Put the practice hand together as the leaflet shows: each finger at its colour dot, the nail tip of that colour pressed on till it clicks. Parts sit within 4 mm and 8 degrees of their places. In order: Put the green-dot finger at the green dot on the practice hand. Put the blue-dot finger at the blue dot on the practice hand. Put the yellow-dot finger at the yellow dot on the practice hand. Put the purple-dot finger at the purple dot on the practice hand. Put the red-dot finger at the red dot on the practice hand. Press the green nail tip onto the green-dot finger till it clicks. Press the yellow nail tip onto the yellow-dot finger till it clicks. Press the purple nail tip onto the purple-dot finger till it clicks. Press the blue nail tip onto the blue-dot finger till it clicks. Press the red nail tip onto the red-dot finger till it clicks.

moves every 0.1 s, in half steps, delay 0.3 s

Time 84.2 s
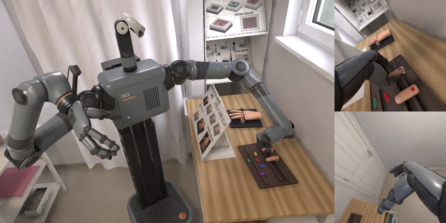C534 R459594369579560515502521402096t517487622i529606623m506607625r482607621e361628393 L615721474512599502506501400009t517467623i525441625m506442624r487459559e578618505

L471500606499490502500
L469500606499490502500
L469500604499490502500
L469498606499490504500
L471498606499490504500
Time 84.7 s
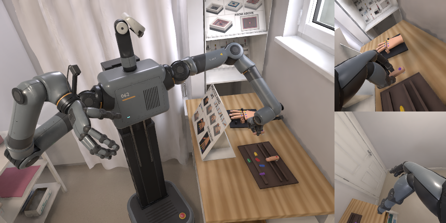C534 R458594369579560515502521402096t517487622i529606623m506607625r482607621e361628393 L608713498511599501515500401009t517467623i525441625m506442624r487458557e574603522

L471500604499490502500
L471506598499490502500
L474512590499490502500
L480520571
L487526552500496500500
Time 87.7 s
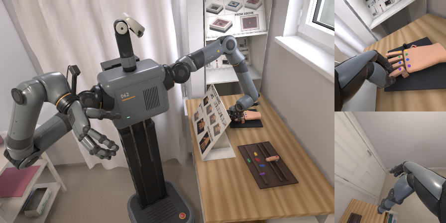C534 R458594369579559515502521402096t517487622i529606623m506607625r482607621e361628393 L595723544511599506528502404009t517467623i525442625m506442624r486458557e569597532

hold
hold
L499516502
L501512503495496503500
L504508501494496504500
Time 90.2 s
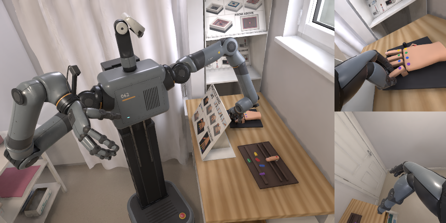C534 R458594369579559515502521402096t517487622i529606623m506607625r482607621e361628393 L595725543513599507529503404013t517471624i525440624m506443623r486458557e569599531

Lt500499500i500495501
L499502508
L499498508i500495501m500493503
L499486508
L503470505499500502500
L508452482499502504500i500499500m500494502
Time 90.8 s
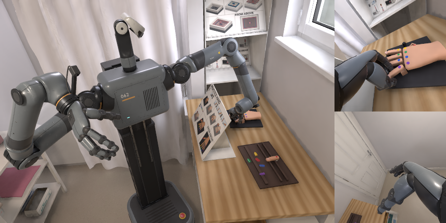C534 R458594369579559515502521402096t517487622i529606623m506607625r482607621e361628393 L595726542513599507528503404019t517473624i525437624m506438623r486458557e570599531

L516444453497506503500m500500499r500500501
L523462425498508506500i500502500m500503499r500501505
L528486406498508506500t500499500
R501502498 L531500396498508506500i500502500r500501505
L532502399498508506500r500501505
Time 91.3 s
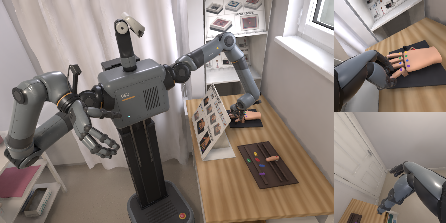C534 R458594369579560515502521402096t517487622i529606623m506607625r482607621e361628393 L597716539511599505527502404024t517473624i525433625m506432626r486458557e567592533

L531502403498508506500r500501505
R499498502 L528500404498508506500e523538461
R500500500 L528500404498508506500e524536455
L529500400499508504500e520536454
L529502402499508504500e519542449
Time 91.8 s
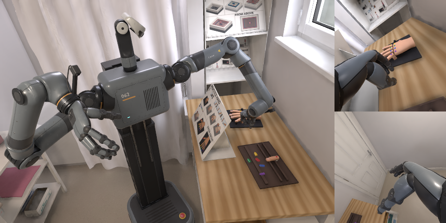C534 R458594369579560515502521402096t517487622i529606623m506607625r482607621e361628393 L605714512506600503519502402020t517472624i525435625m506435625r487460565e572600527

L531502403496508505500e516542446
L530502405496508505500e515540437
L528502404499508504500
L526508410499506504500
L522518421497506503500
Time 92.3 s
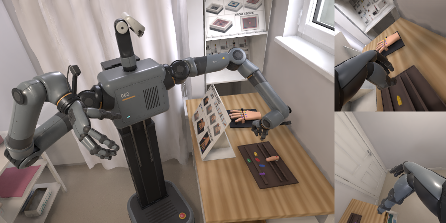C534 R458594369579560515502521402096t517487622i529606623m506607625r482607621e361628393 L613714485501600501512501401020t517472624i525435625m506435625r487460567e577611513

L517528438497506501500
L513530456
L507520479500502500500
L502506494
hold
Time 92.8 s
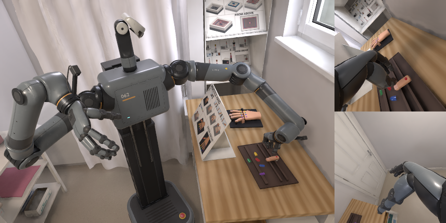C534 R458594369579560515502521402096t517487622i529606623m506607625r482607621e361628393 L619718462496600500506500400020t517472624i525435625m506435625r487460567e578622495

hold
hold
hold
L500516500t499505500i500495500m500495500
L499532502500498500500
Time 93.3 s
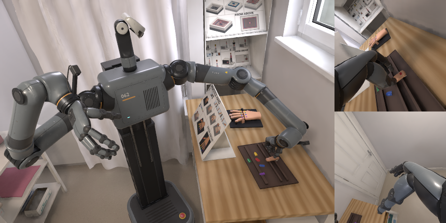C534 R458594369579560515502521402096t517487622i529606623m506607625r482607621e361628393 L620720459496600500505500400020t517472624i525435625m506435625r487460567e577625491

L499538502
L500534500t500501500
L500520500
hold
hold
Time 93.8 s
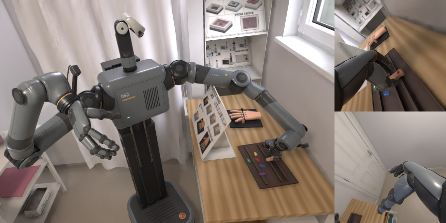C534 R458594369579560515502521402096t517487622i529606623m506607625r482607621e361628393 L620726460496600500506500400029t517476624i526430625m506430625r487460567e576629489

hold
hold
Lt500494500i499506500m500505500
hold
Lt500494500i499506500m500505500
Lt500495500i499506500m500505500
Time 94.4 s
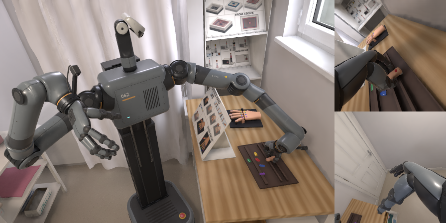C534 R458594369579560515502521402096t517487622i529606623m506607625r482607621e361628393 L620728460496600500506500400029t517476624i526430625m506430625r487460567e576631488

Lt500497500i499506500m500505500
Lt500498499i500503499m500501499
Lt501488496i499507497m500504497r500500499
Lt503476492i499511496m500509496r500500497
Lt504470488i499515495m500513495
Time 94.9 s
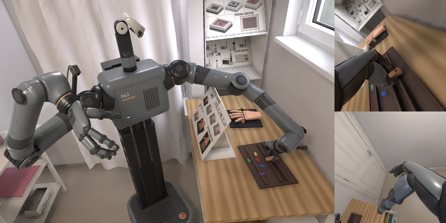C534 R458594369579560515502521402096t517487622i529606623m506607625r482607621e361628393 L620728460496600500506500400017t516471624i525437626m506437625r487460567e576631488

Lr500500497
Lt504472489m500513494r500500497
Li499516494r500500497
Lr500500497
hold
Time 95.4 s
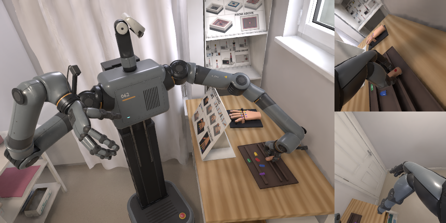C534 R458594369579560515502521402096t517487622i529606623m506607625r482607621e361628393 L620728460496600500506500400014t516468623i525437625m506437624r487460563e576631488

Lr500499497
hold
hold
L500468506500502500500r500499499
L499434515500506500500
L500420538500512500500
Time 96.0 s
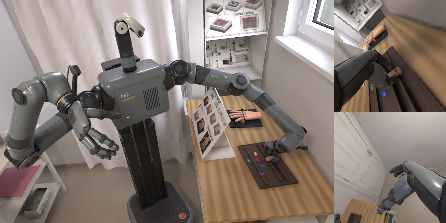C534 R458594369579560515502521402096t517487622i529606623m506607625r482607621e361628393 L620728460496600500506500400014t516468623i525438625m506437624r487459558e576631488

L499428561499518502500
L497454583499522502500
L496482600501524503500
L496498606501522503500
L497500604501522503500
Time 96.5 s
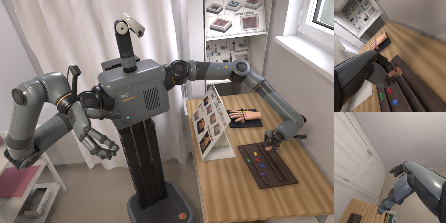C534 R458594369579559515502521402096t517487622i529606623m506607625r482607621e361628393 L620714467497600500497500400014t516468623i525438625m506438624r487458557e579617501

L497498604501522503500
L496498606501522503500
L496498606501522503500
L496498606501522503500
L496500606502522501500
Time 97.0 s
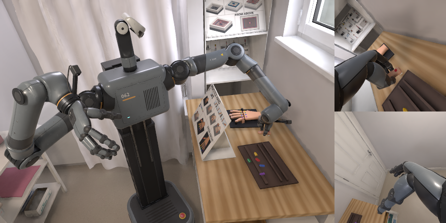C534 R459594369579560515502521402096t517487622i529606623m506607625r482607621e361628393 L619711495495600501475500403014t516468623i525438625m506438624r487458557e575604520

L497500604500522500500
L497498604499522502500
L496498606501522503500
L496498606502522501500
L496498606502522501500
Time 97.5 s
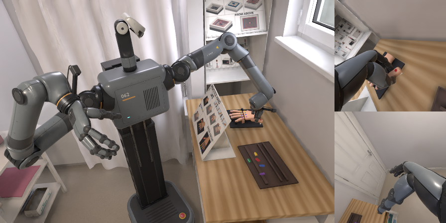C534 R458594369579560515502521402096t517487622i529606623m506607625r482607621e361628393 L618712524494600504455501411014t516468623i525438625m506438624r487458557e568592531

L496500606500522500500
L497500604500522500500
L497502602502522501500
L495510595501522503500
L496528568501522503500
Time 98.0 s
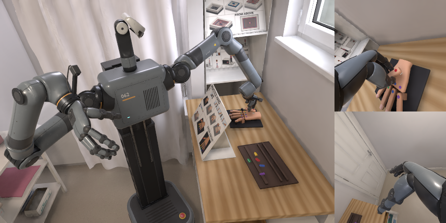C534 R458594369579560515502521402096t517487622i529606623m506607625r482607621e361628393 L617712554494600506437500422014t516468623i525438625m506438624r487458557e563586535

L500538538500518500500
L499528515500510500500
L501510503
hold
hold
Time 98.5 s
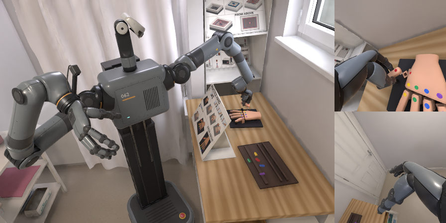C534 R458594369579560515502521402096t517487622i529606623m506607625r482607621e361628393 L616717575493600507423499436014t516468623i525438625m506438624r487458557e565592535

hold
hold
hold
L500502494501498503500
L499504489503496505500
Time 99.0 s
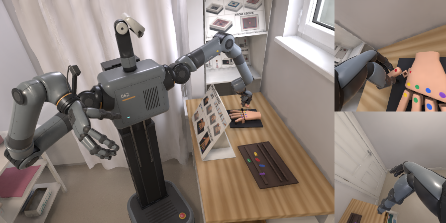C534 R458594369579560515502521402096t517487622i529606623m506607625r482607621e361628393 L616718575494600508422500438014t516468623i525438625m506438624r487458557e566593535

L498506487502496507500
L499506489502498507500
L500504494
hold
hold
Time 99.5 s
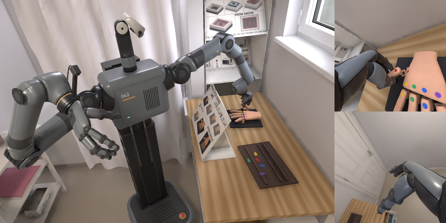C534 R458594369579560515502521402096t517487622i529606623m506607625r482607621e361628393 L616719573490599509423498436014t516468623i525438625m506438624r487458557e566594534

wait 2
L501504503t505472489r500499499
L503508503499500502500
L503510503
L501508503
L499506502501500496500
